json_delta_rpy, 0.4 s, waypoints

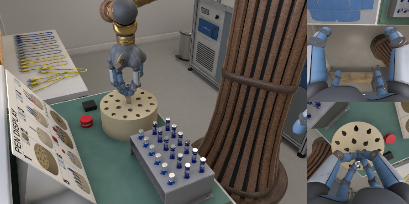R 534 -358 967, 0 0 -100, -39 -92 0, 10, tips 0 -16 178, 14 -7 177, 9 14 177, -13 11 177. L 701 293 1149, 0 0 -100, 20 -98 0, 195, tips 0 110 179, 110 0 179, 0 -110 179, -110 0 179. Camera 1229 142 1482, -72 -41 -56, -50 87 1

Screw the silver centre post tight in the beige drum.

{"right": {"position": {"x": 0.1, "y": 0.1, "z": 6.0}, "rotation": {"roll": 0.0, "pitch": 0.1, "yaw": -0.1}, "grip": 0.08, "thumb": {"thumb_x": 0.0, "thumb_y": -3.3, "thumb_z": -0.8}, "index": {"index_x": 3.2, "index_y": 0.7, "index_z": -0.7}, "middle": {"middle_x": -1.7, "middle_y": 3.4, "middle_z": -0.8}, "ring": {"ring_x": -2.9, "ring_y": -0.9, "ring_z": 0.1}}, "left": {"position": {"x": -0.1, "y": 0.3, "z": -0.5}}}
